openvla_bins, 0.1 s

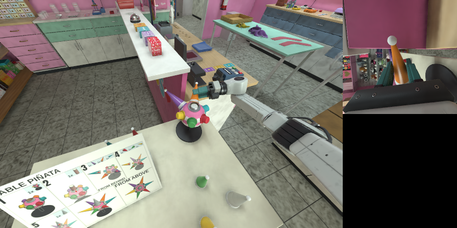R 130 -108 622, -97 19 14, 20 37 91, 36. Base. Head -20 52. Camera 1399, 0 -62 -79

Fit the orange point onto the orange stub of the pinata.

128 128 128 128 128 128 140 128 128 128 128 128
